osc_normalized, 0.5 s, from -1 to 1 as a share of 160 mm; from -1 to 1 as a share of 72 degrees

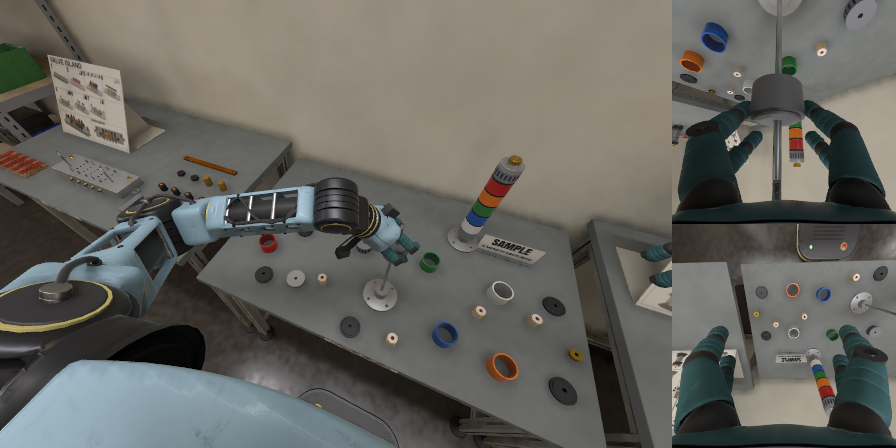R 415 -324 449, 0 0 -100, 0 100 0, 112, tips 19 -66 131, 19 66 131, -19 66 131, -19 -66 131. L 463 37 273, 50 -44 -75, 67 74 1, 48, tips 18 25 136, 19 -39 133, -19 -33 131, -19 33 131. Base. Camera 122 31 710, 57 26 -78, 41 -91 0

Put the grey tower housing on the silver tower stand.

[0.000, 0.000, 0.000, 0.000, 0.000, 0.000, -1.00, 0.000, 0.000, 0.000, 0.000, 0.000, 0.000, 0.000, 0.000, 0.000, 0.000, 0.000, 0.000, -0.003, 0.004, -0.074, 0.000, 0.000, 0.000, 0.41, 0.000, 0.000, 0.000, 0.000, 0.000, 0.000, 0.000, 0.000, 0.000, 0.000, 0.000, 0.000, 0.000, 0.000, 0.000]
